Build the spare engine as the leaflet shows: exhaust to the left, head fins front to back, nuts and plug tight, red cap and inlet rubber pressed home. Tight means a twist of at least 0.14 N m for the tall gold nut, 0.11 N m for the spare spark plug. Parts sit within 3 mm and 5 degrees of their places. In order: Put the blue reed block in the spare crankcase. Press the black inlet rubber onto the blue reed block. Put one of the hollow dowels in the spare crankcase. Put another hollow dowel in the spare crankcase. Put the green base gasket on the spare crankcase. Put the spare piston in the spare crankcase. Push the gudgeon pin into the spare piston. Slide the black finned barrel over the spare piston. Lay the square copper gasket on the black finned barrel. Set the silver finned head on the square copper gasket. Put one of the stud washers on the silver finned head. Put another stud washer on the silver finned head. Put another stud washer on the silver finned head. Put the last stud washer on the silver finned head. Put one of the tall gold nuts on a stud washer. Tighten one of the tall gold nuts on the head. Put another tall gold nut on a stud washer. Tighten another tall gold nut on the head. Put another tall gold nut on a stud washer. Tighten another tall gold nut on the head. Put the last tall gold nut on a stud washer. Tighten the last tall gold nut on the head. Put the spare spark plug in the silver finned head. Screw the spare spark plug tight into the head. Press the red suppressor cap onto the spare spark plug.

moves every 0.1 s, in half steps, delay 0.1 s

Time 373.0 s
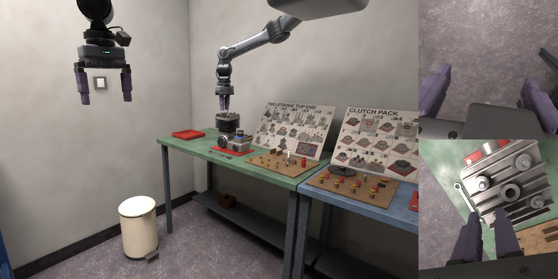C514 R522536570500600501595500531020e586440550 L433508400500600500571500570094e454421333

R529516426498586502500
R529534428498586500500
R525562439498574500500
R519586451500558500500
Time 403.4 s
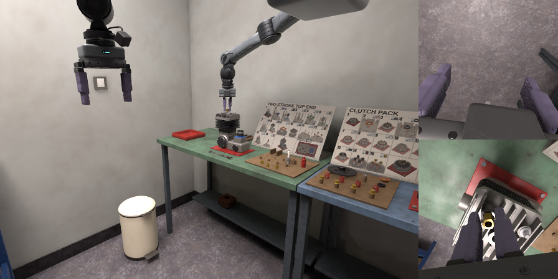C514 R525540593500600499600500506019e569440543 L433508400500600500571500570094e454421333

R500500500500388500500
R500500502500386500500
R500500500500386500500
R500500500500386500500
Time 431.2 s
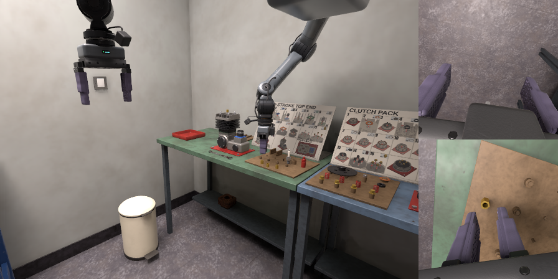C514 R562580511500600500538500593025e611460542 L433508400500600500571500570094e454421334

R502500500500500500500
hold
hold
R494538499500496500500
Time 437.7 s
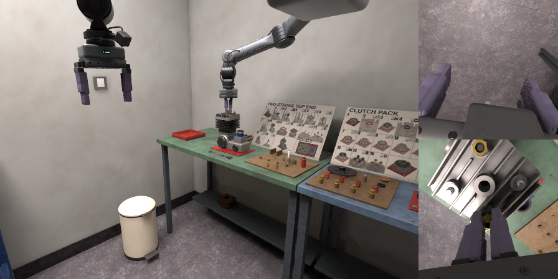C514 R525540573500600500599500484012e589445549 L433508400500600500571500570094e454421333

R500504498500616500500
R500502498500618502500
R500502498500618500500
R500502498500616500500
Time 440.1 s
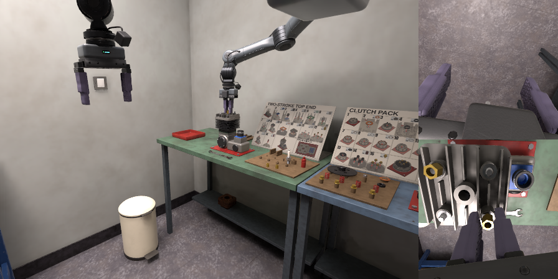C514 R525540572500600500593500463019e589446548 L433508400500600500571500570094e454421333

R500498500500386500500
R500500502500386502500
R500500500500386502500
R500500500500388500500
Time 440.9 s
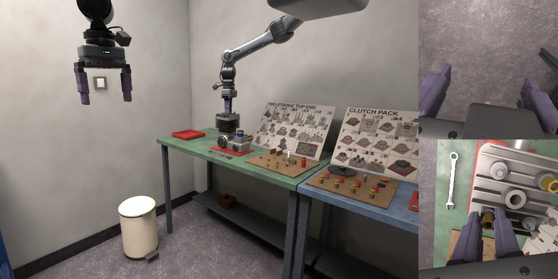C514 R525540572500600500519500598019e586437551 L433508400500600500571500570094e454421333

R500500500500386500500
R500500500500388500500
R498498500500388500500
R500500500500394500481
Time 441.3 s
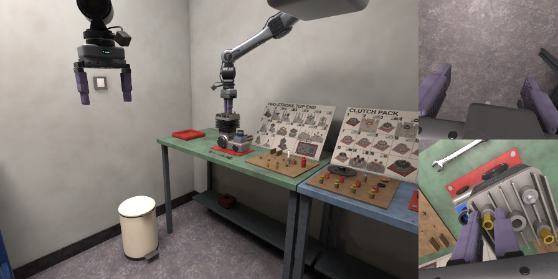C514 R525540572500600500437500578019e584431552 L433508400500600500571500570094e454421333

R500500500500434500500
hold
hold
hold
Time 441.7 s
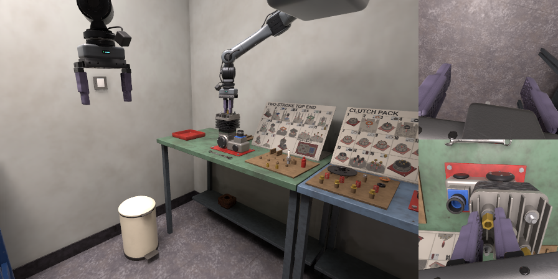C514 R525540572500600500417500556013e583429552 L433508400500600500571500570094e454421334

hold
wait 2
R500500500500548500500
R500500500500596500500
R500500500500612500500
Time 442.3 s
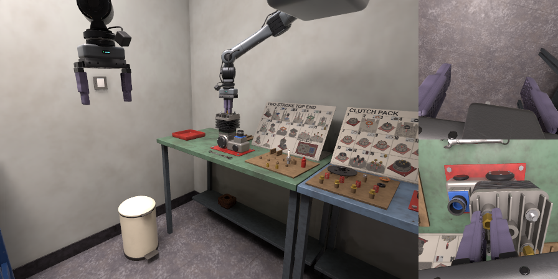C514 R525540572500600500435500576012e584432552 L433508400500600500571500570094e454421334

R500500500500612500500
R500500500500612500500
R500500500500612500500
R500500500500614500500
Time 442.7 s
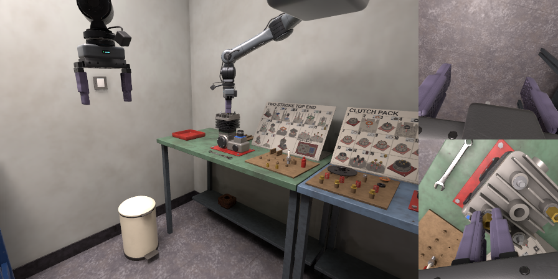C514 R525540572500600500515500599012e586437551 L433508400500600500571500570094e454421333

R500500500500614500500
R500500500500612500500
R500500500500612500500
R500500500500612500500
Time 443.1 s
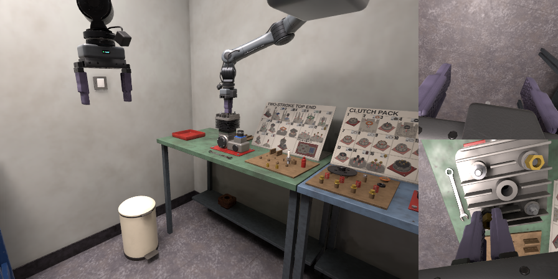C514 R525540572500600500586500552012e588442550 L433508400500600500571500570094e454421333

R500500500500612500500
R500500500500614500500
R500500500500614500500
R500500500500612500500
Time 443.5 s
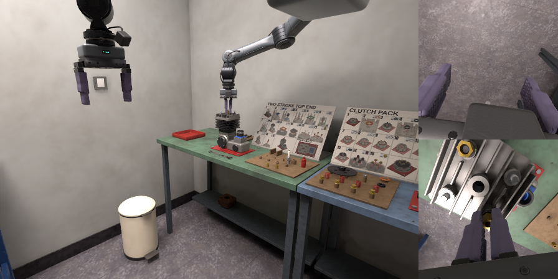C514 R525540572500600500595500467012e589447548 L433508400500600500571500570094e454421333

R500500500500612500500
R500500500500612500500
R500500500500612500500e501512494
R500500500500612500500
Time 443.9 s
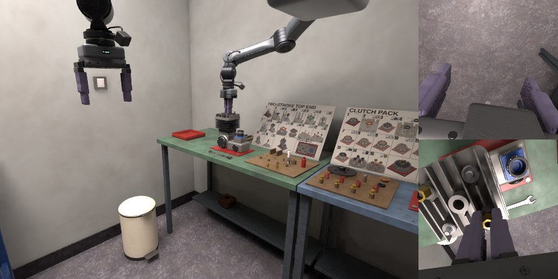C514 R525540572500600500536500407012e589450546 L433508400500600500571500570094e454421334

R500500500500614500500
R500500500500614500500
R500500500500612500500
R500500500500612500500
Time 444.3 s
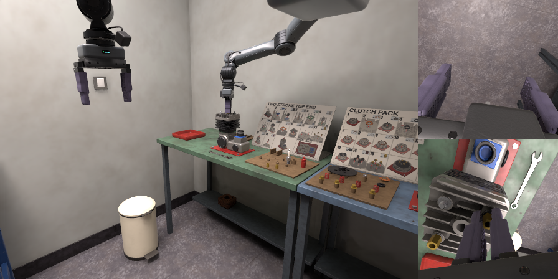C514 R525540572500600500452500412012e589454544 L433508400500600500571500570094e454421333

R500500500500606500514
R500500500500568500507
R500500500500522500500
R500500500500460500500
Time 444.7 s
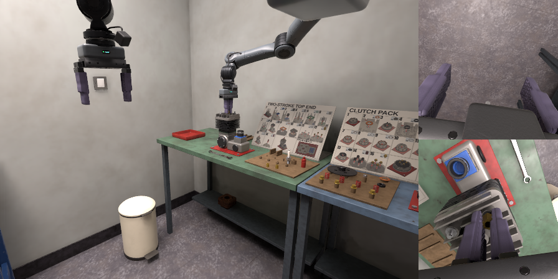C514 R525540572500600500409500458012e589456542 L433508400500600500571500570094e454421333

R500500500500410500500
R500500500500390500500
R500500500500386500500
R500500500500386500500
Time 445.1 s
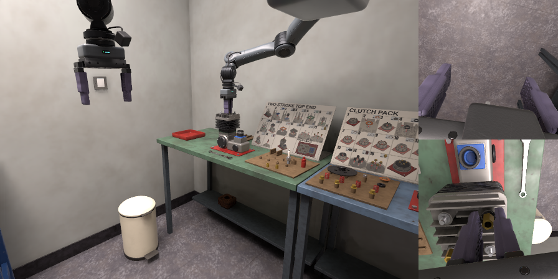C514 R525541572500600500455500411019e589453544 L433508400500600500571500570094e454421333

R500500500500386500500
R500498500500386500500
R500500500500386500500
R500500500500386500500e496476511
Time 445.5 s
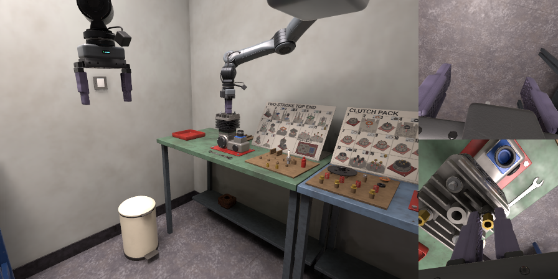C514 R525540572500600500541500409019e589450546 L433508400500600500571500570094e454421333

R500500500500386500500
R500498502500388500500
R500500500500386500500
R500500500500386500500
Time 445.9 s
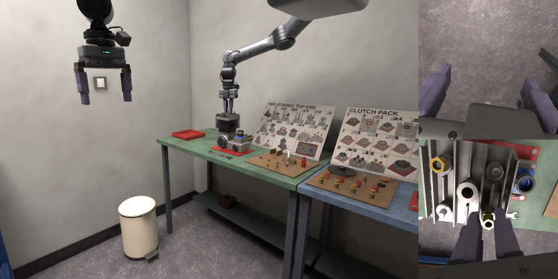C514 R525540572500600500596500473019e588445549 L433508400500600500571500570094e454421334

R500500500500388500500
R500500500500388500500
R500500500500386500500
R500498500500386502500
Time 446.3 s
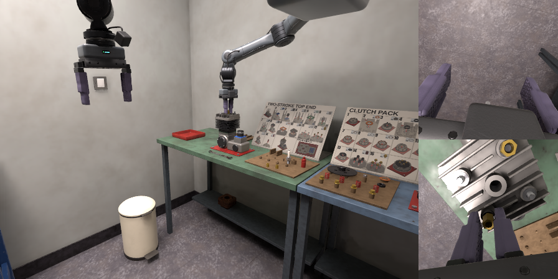C514 R525541572500600500582500557019e587441550 L433508400500600500571500570094e454421334

R500498500500386502500
R500500500500386500500
R498500500500386500500
R500500500500388500500
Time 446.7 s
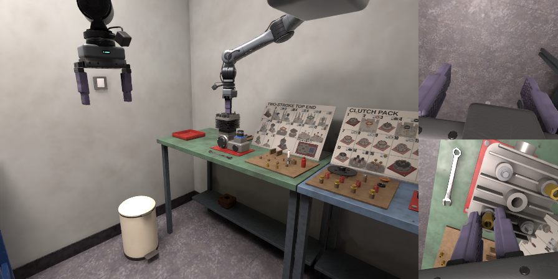C514 R525540572500600500508500600019e586436551 L433508400500600500571500570094e454421334

R502500500500388500500
R500500500500386500500
R498500500500394500481
R498500500500436500500
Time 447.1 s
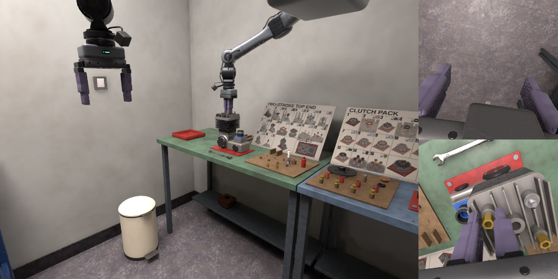C514 R525541572500600500429500571019e583431552 L433508400500600500571500570094e454421334

R500500500500478500500
hold
hold
hold
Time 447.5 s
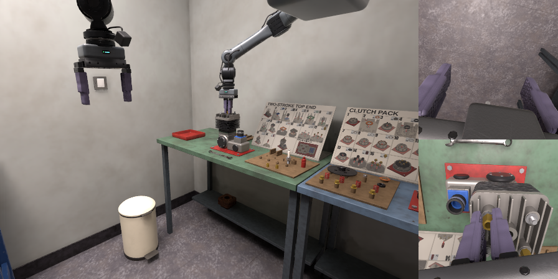C514 R525541572500600500417500556012e583430552 L433508400500600500571500570094e454421334

hold
hold
R500500500500550500500
R500500500500598500500
R500500500500612500500
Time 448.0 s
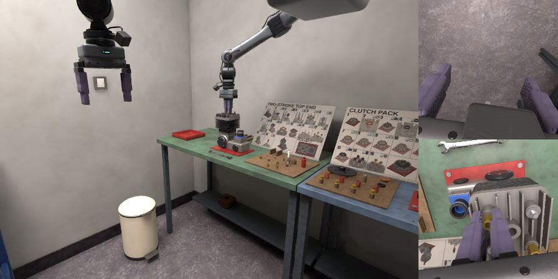C514 R525541572500600500443500582012e584433552 L433508400500600500571500570094e454421334

R500500500500612500500
R500500500500612500500
R500500500500612500500
R500500500500612500500e511514496
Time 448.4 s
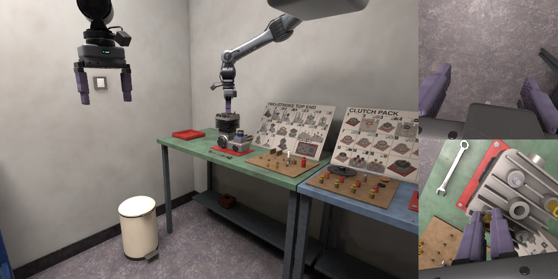C514 R525541572500600500526500596012e586438551 L433508400500600500571500570094e454421334

R500500498500612500500
R500500498500612500500
R500500498500614500500
R500500498500614500500
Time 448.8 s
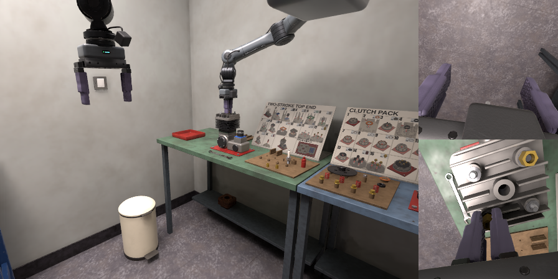C514 R525541572500600500591500542012e588442550 L433508400500600500571500570094e454421334

R500500498500612500500
R500500498500612500500
R500500498500612500500
R498500498500612502500
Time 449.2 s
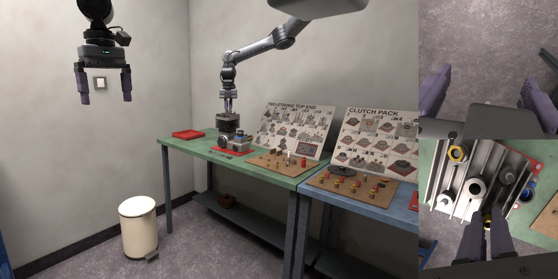C514 R525541572500600501590500457012e589447548 L432508400500600500571500570094e454421333

R498500498498612502500
R498500498498612500500
R498500498500612500500
R498500498500614500500
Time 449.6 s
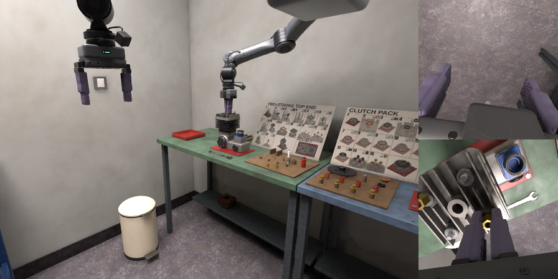C514 R525541572500600500526500403012e589451546 L433508400500600500571500570094e454421334

R498500500500614500500
R498500500500612502500
R498500500500612502500
R498500500500612500500
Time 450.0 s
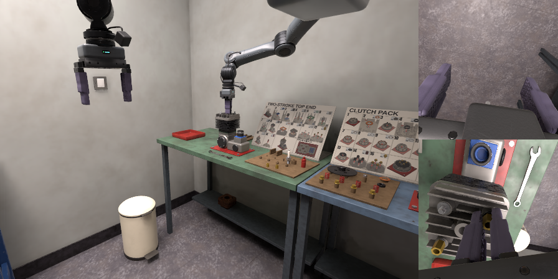C514 R525541572500600500443500418012e589455543 L433508400500600500571500570094e454421333

R498500500500606500515
R498500500500570500507e500502498
R498500500500522500500
R500500502500460502500
